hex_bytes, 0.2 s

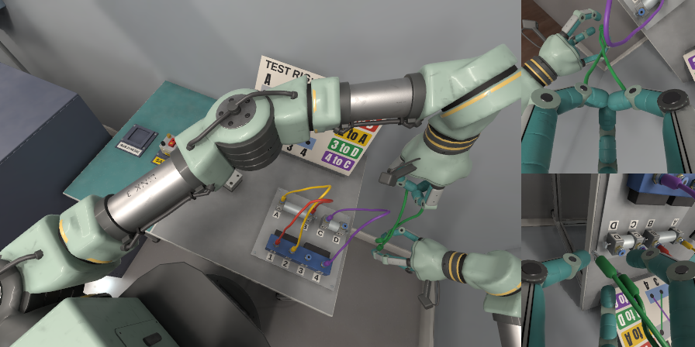R 388 621 115, -38 86 35, -62 -52 59, 44, tips 0 -30 147, 26 15 147, -26 15 147. L 342 396 185, 32 94 -12, -74 33 58, 1, tips 0 8 133, 8 -3 135, -8 -5 134. Base. Camera 765, 8 88 47, 100 -9 0

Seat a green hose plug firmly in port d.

80280080A800800800BAA8008057FD7FC7FA7FD80C7F5800800800800800800800FFF800800800800800800800800800800800800
